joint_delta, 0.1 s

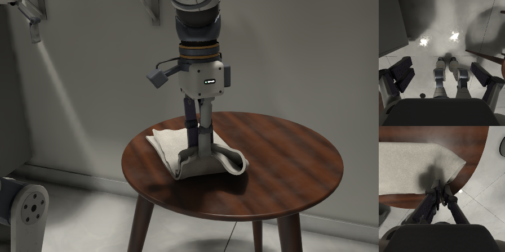R joints 123 123 49 127 -119 -66 64, 140 -465 549, -5 -5 -100, -78 -62 7, 7. L joints 131 24 65 123 88 67 -83, 329 66 653, 0 0 -100, 0 -100 0, 120. Torso joints 321. Camera -475 -666 874, 86 31 -41, 33 -94 -2

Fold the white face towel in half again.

R532380521551519367649501 L501501501500501500499500 T499
